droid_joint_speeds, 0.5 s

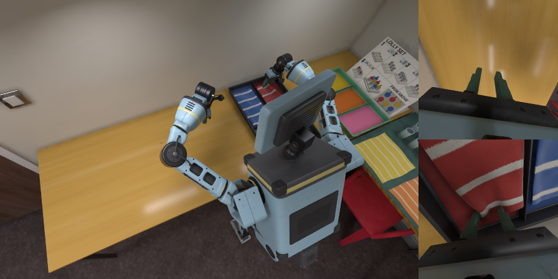R joints 126 34 -90 49 -80 84 -165, 701 -318 850, 10 19 -98, -1 98 20, 41. L joints 154 41 -100 95 -67 98 -52, 522 224 1001, 0 0 -100, -97 26 0, 30. Torso joints 295. Base. Camera -35 487 1943, 41 -22 -89, -41 -91 4

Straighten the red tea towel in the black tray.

[0.04, -0.07, -0.11, 0.04, -0.17, 0.03, 0.11, 0.74, 0.00, 0.00, 0.00, 0.00, 0.00, 0.00, 0.00, 0.73, 0.000, 0.000, 0.000, 0.000]
